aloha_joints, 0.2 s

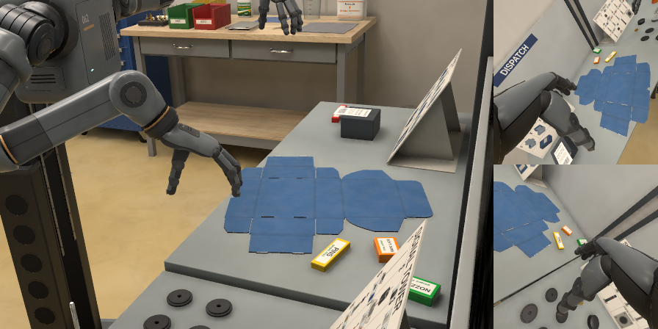R joints -24 50 12 142 46 -73 15, 419 -341 1033, 0 0 -100, 98 19 0, 96, tips 17 -13 122, 29 106 123, 6 107 125, -18 107 121. L joints 19 85 2 116 102 -73 -11, 522 319 1205, 0 0 -100, -71 70 0, 96, tips 17 13 122, 29 -106 123, 6 -107 125, -18 -107 121. Torso joints 755. Base. Camera 619 -1231 1477, -12 91 -41, 99 11 -5
[0.334, 1.483, 0.028, 2.026, 1.787, -1.279, -0.195, 1.00, 0.017, 0.013, 0.122, 0.029, -0.106, 0.123, 0.006, -0.107, 0.125, -0.018, -0.107, 0.121, -0.419, 0.864, 0.215, 2.476, 0.798, -1.269, 0.270, 1.00, 0.017, -0.013, 0.122, 0.029, 0.106, 0.123, 0.006, 0.107, 0.125, -0.018, 0.107, 0.121, 0.755, 0.000, 0.000, 0.000]

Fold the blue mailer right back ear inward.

[0.331, 1.484, 0.030, 2.026, 1.788, -1.280, -0.196, 1.00, 0.017, 0.013, 0.122, 0.029, -0.106, 0.123, 0.006, -0.107, 0.125, -0.018, -0.107, 0.121, -0.253, 0.967, 0.271, 2.412, 1.040, -1.342, 0.167, 1.00, 0.017, -0.013, 0.122, 0.029, 0.106, 0.124, 0.006, 0.107, 0.125, -0.018, 0.107, 0.121, 0.755, 0.000, 0.000, 0.000]
